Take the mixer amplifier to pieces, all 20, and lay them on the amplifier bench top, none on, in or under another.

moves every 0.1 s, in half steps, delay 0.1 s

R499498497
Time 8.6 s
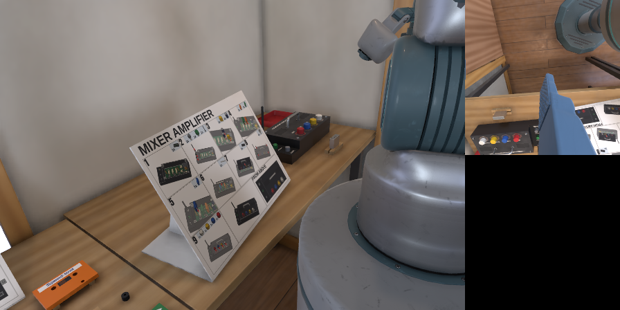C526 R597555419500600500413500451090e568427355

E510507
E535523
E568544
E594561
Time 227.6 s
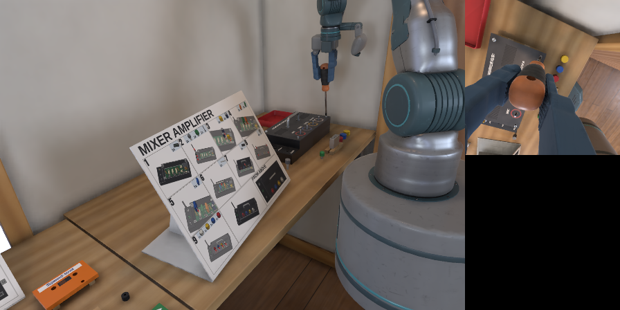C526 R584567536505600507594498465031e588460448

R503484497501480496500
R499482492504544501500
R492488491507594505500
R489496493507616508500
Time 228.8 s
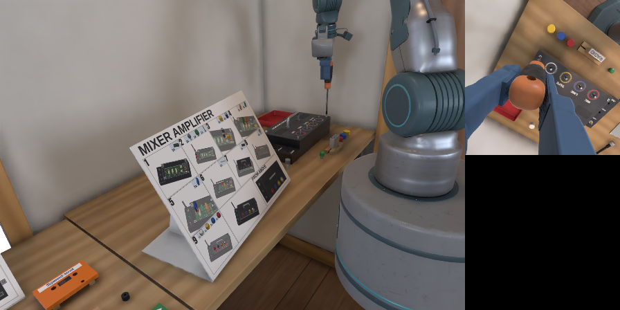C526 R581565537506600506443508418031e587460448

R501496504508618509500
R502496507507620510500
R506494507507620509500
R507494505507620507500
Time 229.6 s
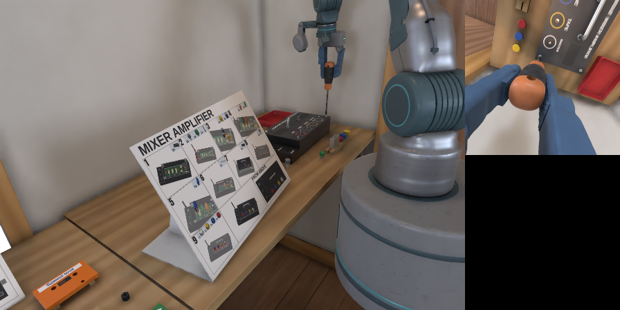C526 R583565541505600507433498574031e588461450

R511496495507612507500
R507496494505570504500
hold
R498496496500504500500
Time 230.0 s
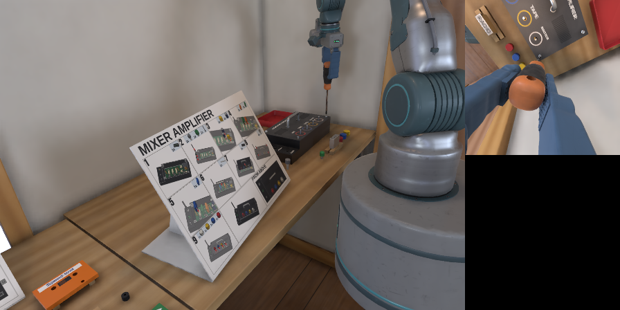C526 R585565540505600507491494599031e588461449

hold
R500496498
R502498496500508500500
R503500492504550502500
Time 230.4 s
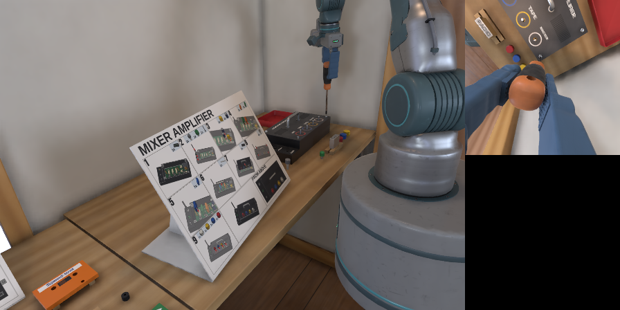C526 R584565540505600507492494600031e588461450

R503502490506586506500
R503508492504566506500
R503512495500516500500
R498508501497454497500
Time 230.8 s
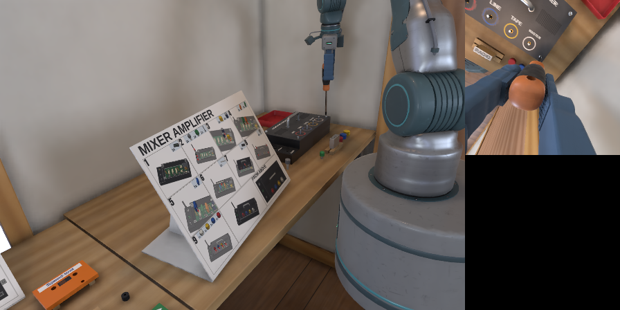C526 R585566539505600507535492593031e588461449

R492504503494406494500
R491504504492382494500
R490504502492378492500
R490504498493378492500
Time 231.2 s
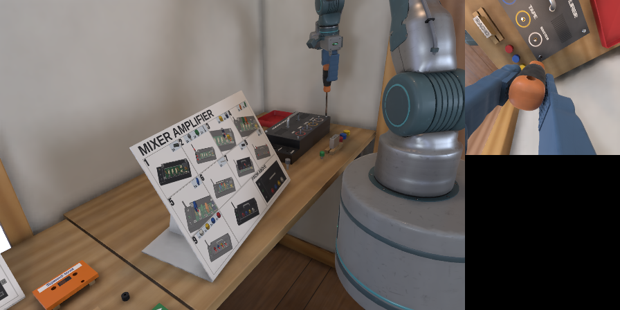C526 R584567541506600506468496595031e587462451

R489504495494378493500
R490504493492378494500
R491504492492378494500
R493504490492378493500
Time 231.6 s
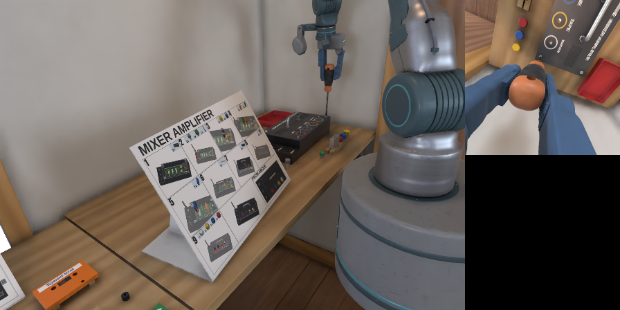C526 R581567540506600507406503534031e587461450

R495504487492378492500
R498504486492380492500
R499504485492380492500
R502504486491378491500
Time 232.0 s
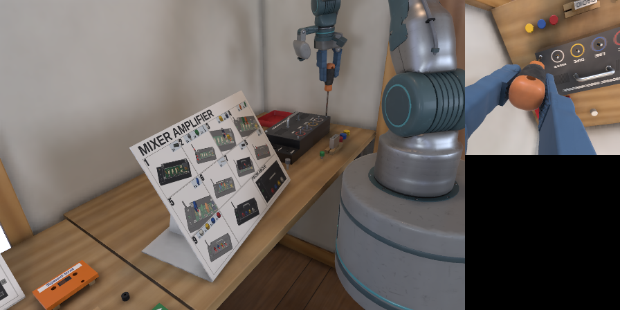C526 R580567538506600508415509448031e587460449

R504504485492378491500
R507504487492380491500
R508504489491380491500
R510504491491378490500
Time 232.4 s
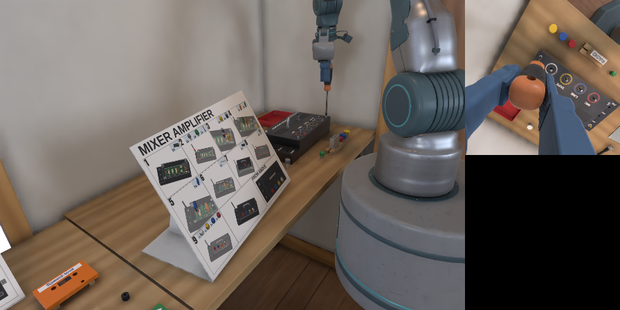C526 R581567536505600508487508401031e587460447

R510504492492378490500
R511504494494380491500
R512502497493380490500
R513502500493378489500
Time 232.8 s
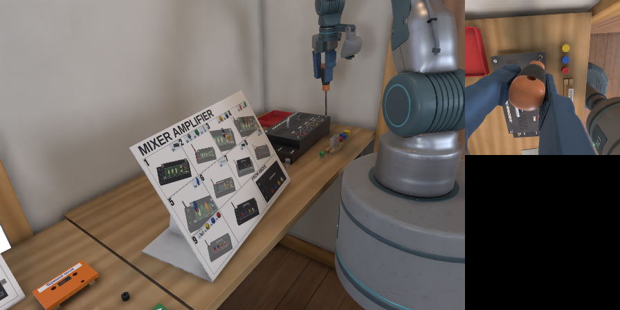C526 R583567536505600507570501428031e588459447

R510500502495386491500
R506492499497428495500
R501482498499480498500
R497482494502544502500
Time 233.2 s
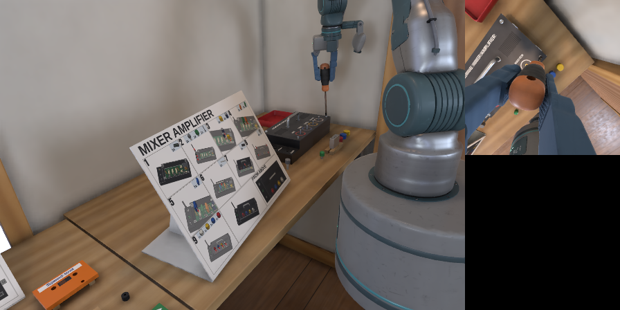C526 R585566536505600506599496485031e588459447

R493490493507594505500
R492496494507616508500
R491496496507620508500
R492498497505620509500
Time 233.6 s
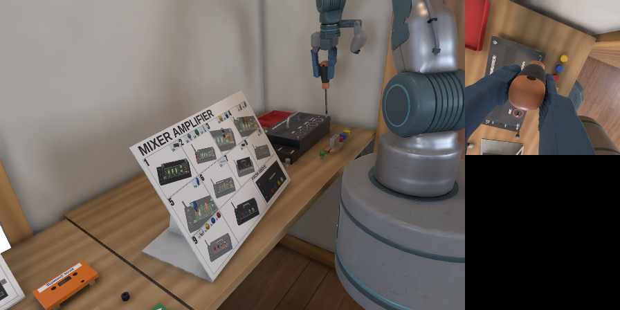C526 R583565536506600507567501426031e588459446

R491498499506620509500
R491496501507620509500
R491496503507618507500
R494496504506618508500
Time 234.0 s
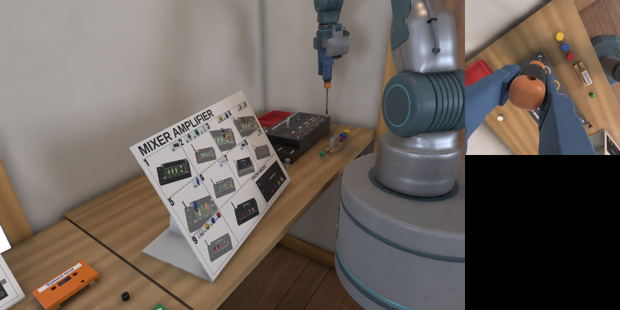C526 R581565536505600506484507402031e587459447

R495498505508620508500
R498496505507620510500
R500496506508618509500
R503496507507618507500
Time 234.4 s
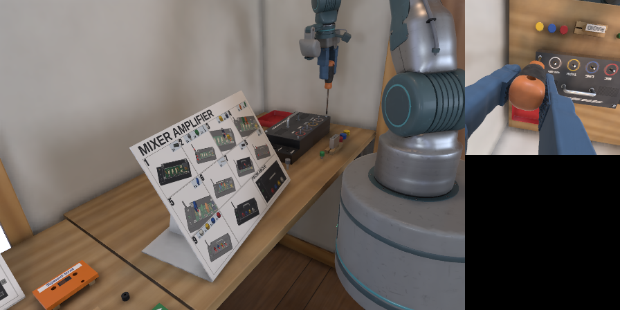C526 R580565538505600506413508451031e587460448

R503496508508620508500
R507496505509620508500
R510496504508620508500
R511494501507620509500
